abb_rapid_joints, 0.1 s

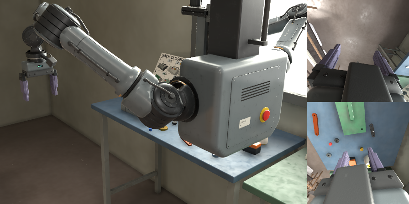R joints -5 123 -3 122 -65 23 122, 354 -459 1022, -1 1 -100, 9 -100 -1, 54. L joints 139 35 -139 78 -84 40 118, 541 374 1153, 0 0 -100, 0 -100 0, 94. Torso joints 380. Base. Camera -636 832 1550, 72 -60 -33, -64 -77 1
T_ROB_R: MoveAbsJ [-5.0,122.6,-2.8,121.8,-64.9,23.4,122.4], vmax, fine, tool0;
T_ROB_R: g_MoveTo 54.0;
T_ROB_L: MoveAbsJ [138.9,35.0,-139.1,78.2,-83.6,40.4,118.3], vmax, fine, tool0;
T_ROB_L: g_MoveTo 94.0;
Set_torso [380.1];
Set_base [0.0,0.0,0.0];

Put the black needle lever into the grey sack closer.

T_ROB_R: MoveAbsJ [-9.8,119.3,-6.2,117.8,-61.1,17.5,115.1], vmax, fine, tool0;
T_ROB_R: g_MoveTo 27.6;
